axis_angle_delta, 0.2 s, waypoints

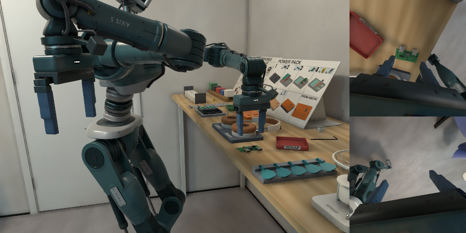R 164 -571 1075, 0 0 -100, 0 -100 0, 110. L 490 -97 920, -1 1 -100, -85 -52 0, 67. Base. Camera 499 -1011 1200, -28 93 -24, 96 27 -4

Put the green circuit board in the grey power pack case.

right position: 0.0 0.0 0.0
left position: 0.2 -0.2 -3.4; rotation: -0.09 -0.95 -0.30 0.6
base: 0.0 0.0 0.0
